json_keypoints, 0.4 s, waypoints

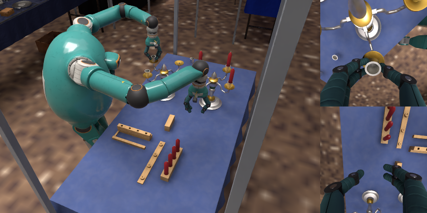R 497 -412 1011, 0 0 -100, -87 49 0, 43, tips 0 -31 145, 12 30 147, -12 30 146. L 419 157 984, 0 1 -100, -100 -4 0, 18, tips 0 19 145, 12 -18 147, -12 -15 146. Base. Camera 98 -1309 1883, 18 73 -66, 97 -25 -2
{"right": {"points": [496.8, -411.5, 1131.2, 524.8, -427.1, 1011.3, 469.7, -395.9, 1011.1], "thumb": [0.0, -30.5, 145.5], "index": [11.5, 30.0, 146.6], "middle": [-11.5, 29.8, 146.3]}, "left": {"points": [419.1, 156.7, 1103.9, 399.9, 156.7, 983.9, 438.1, 158.2, 983.9], "thumb": [0.0, 18.6, 145.0], "index": [11.5, -18.3, 146.6], "middle": [-11.5, -15.2, 146.0]}, "base": [0.0, 0.0, 0.000]}

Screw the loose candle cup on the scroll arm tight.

{"right": {"points": [497.1, -411.7, 1131.0, 525.4, -427.6, 1011.1, 469.6, -396.0, 1010.9], "thumb": [0.0, -30.2, 145.3], "index": [11.5, 30.7, 146.7], "middle": [-11.5, 29.9, 146.2]}, "left": {"points": [421.9, 156.2, 1103.7, 413.0, 164.3, 983.7, 430.4, 148.5, 983.6], "thumb": [0.0, -12.3, 129.0], "index": [11.5, 7.9, 135.2], "middle": [-11.5, 6.9, 135.7]}, "base": [-0.1, -0.1, 0.000]}
